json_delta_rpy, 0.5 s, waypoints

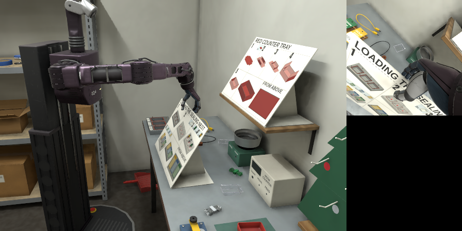R 524 144 253, -31 -14 -94, 85 40 -34, 40, tips 13 13 105, 18 65 105, 3 66 105, -10 67 102, -23 68 92. Base. Camera 718 -1128 705, -19 92 -35, 98 21 1

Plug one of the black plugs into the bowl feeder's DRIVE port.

{"arm": {"position": {"x": 0.0, "y": 0.0, "z": 0.3}, "grip": 0.29, "thumb": {"thumb_x": 0.1, "thumb_y": 9.5, "thumb_z": 0.1}, "index": {"index_x": 0.0, "index_y": -8.0, "index_z": 0.0}, "middle": {"middle_x": 0.0, "middle_y": -9.1, "middle_z": 0.0}, "ring": {"ring_x": 0.0, "ring_y": -9.1, "ring_z": 0.1}, "little": {"little_x": -0.1, "little_y": -7.9, "little_z": 0.0}}}
